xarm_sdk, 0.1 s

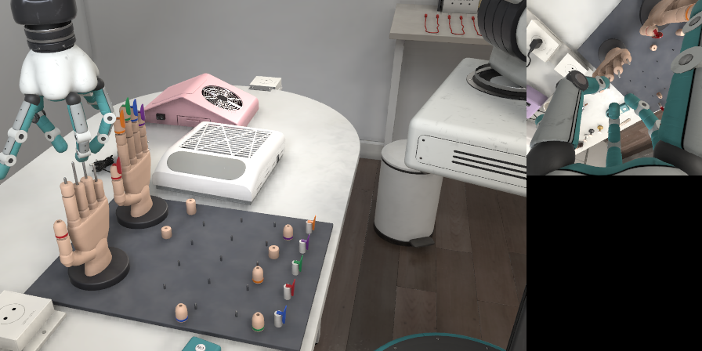R 582 443 247, 1 -3 -100, -98 -19 0, 32, tips 0 -25 147, 113 -37 129, 14 19 147, -14 19 146, -110 -35 132. Camera -13 907 598, 44 -74 -50, -86 -51 -1
arm.set_servo_cartesian([581.7, 442.9, 246.5, -179.8, -1.8, -79.1])
arm.set_gripper_position(174)
arm.move_thumb(0.0, -24.7, 146.7)
arm.move_index(112.7, -36.6, 129.3)
arm.move_middle(14.3, 19.5, 146.8)
arm.move_ring(-14.0, 19.1, 146.2)
arm.move_little(-109.8, -35.3, 132.1)

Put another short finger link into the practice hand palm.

arm.set_servo_cartesian([575.6, 413.1, 265.3, -179.8, -0.7, -87.6])
arm.set_gripper_position(175)
arm.move_thumb(0.0, -24.9, 146.1)
arm.move_index(113.4, -36.4, 128.4)
arm.move_middle(14.3, 19.3, 146.9)
arm.move_ring(-14.2, 19.6, 145.8)
arm.move_little(-113.4, -36.4, 128.5)
